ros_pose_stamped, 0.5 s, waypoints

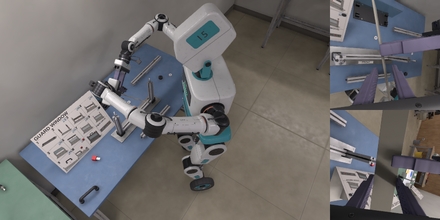R 525 -112 1098, 40 71 -57, 28 50 82, 55. L 487 -68 1107, -27 -50 -82, -41 -71 57, 35. Base. Camera 360 768 2116, -7 -57 -82, -99 15 -1
right_pose: {position: {x: 0.5253, y: -0.1117, z: 1.0985}, orientation: {x: 0.222, y: 0.859, z: 0.446, w: 0.118}}
right_gripper: {position: 0.0551}
left_pose: {position: {x: 0.4865, y: -0.0685, z: 1.1073}, orientation: {x: 0.923, y: -0.243, z: -0.070, w: 0.292}}
left_gripper: {position: 0.0355}
base: {forward: 0.0000, left: 0.0000, turn_left: 0.000}

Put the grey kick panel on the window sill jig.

right_pose: {position: {x: 0.5251, y: -0.1115, z: 1.0988}, orientation: {x: 0.222, y: 0.859, z: 0.447, w: 0.117}}
right_gripper: {position: 0.0451}
left_pose: {position: {x: 0.4855, y: -0.0706, z: 1.1041}, orientation: {x: 0.922, y: -0.243, z: -0.069, w: 0.292}}
left_gripper: {position: 0.0005}
